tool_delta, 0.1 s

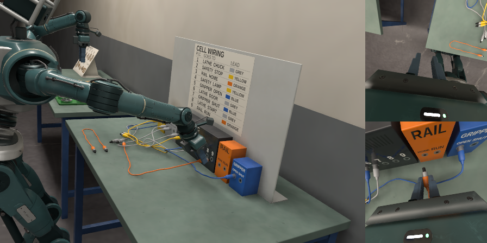R 130 490 1147, 48 84 27, 50 0 -86, 14. L -483 258 1716, 0 100 0, 47 0 -88, 28. Base. Camera 572, 3 29 96, 99 -11 0

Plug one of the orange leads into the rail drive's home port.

R502504525497501504487 L500500500 B500500500
